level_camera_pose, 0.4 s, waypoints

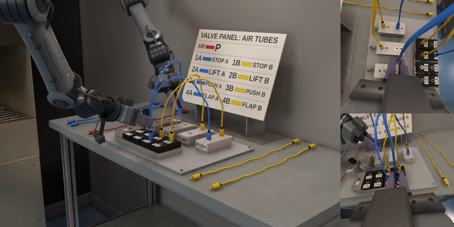R -73 340 1215, 69 41 60, 65 0 -76, 13. L 24 350 1412, 32 82 -48, -83 0 -55, 13. Base. Camera 472, 0 25 97, 100 1 0
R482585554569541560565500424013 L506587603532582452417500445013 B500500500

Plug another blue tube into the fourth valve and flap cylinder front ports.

R483586554572536559564500423000 L511591596539580454423500436000
